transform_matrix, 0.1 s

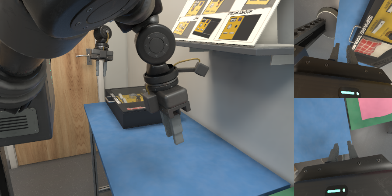R 399 -378 212, 26 0 -97, 0 -100 0, 28. L 356 342 222, -14 -26 -96, 99 1 -14, 24. Base. Camera 183 -763 434, 35 89 -30, 93 -36 1
right matrix: 0.966 0.003 0.258 0.399 0.003 -1.000 0.002 -0.378 0.258 -0.001 -0.966 0.212; gripper: 0.028
left matrix: -0.046 0.990 -0.136 0.356 0.966 0.010 -0.260 0.342 -0.256 -0.143 -0.956 0.222; gripper: 0.024
base: 0.000 0.000 0.000

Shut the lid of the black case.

done
